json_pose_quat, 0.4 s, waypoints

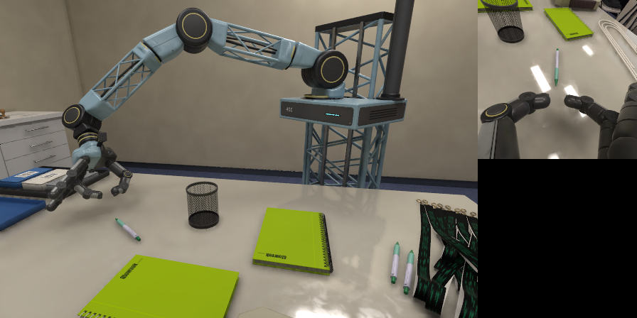R 857 -48 59, -7 74 -66, 97 22 14, 23, tips 0 -24 158, 30 125 157, 0 22 160, -30 125 157. Camera 900 701 361, -51 -81 -30, -84 54 -2
{"arm": {"position": [0.857, -0.048, 0.059], "rotation": [0.277, -0.548, -0.730, -0.301], "gripper": 0.023, "thumb": [0.000, -0.024, 0.158], "index": [0.030, 0.125, 0.157], "middle": [0.000, 0.022, 0.160], "ring": [-0.030, 0.125, 0.157]}}

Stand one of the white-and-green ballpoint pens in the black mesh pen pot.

{"arm": {"position": [0.848, 0.012, 0.041], "rotation": [0.276, -0.548, -0.730, -0.301], "middle": [0.000, 0.022, 0.161]}}
